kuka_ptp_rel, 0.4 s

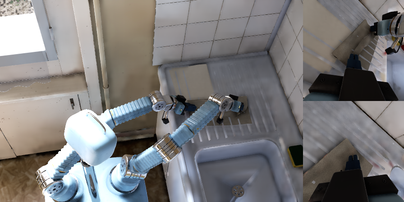R joints 7 -14 -44 87 -41 47 -9, 217 -754 863, 19 -67 -72, -65 -63 42, 2. L joints -69 61 14 43 -5 42 12, 248 -522 864, 3 -82 -57, -89 -28 36, 2. Torso joints 254. Camera -719 -84 2672, 49 -12 -86, -18 -98 3

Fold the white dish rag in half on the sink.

R: PTP_REL {A1 -1.55, A2 -2.87, A3 -2.77, A4 0.42, A5 3.46, A6 -0.19, A7 -2.87}
R: GRIP(5.5)
L: PTP_REL {A1 -0.89, A2 -1.47, A3 0.29, A4 3.19, A5 -1.23, A6 -0.75, A7 -2.11}
L: GRIP(0.0)
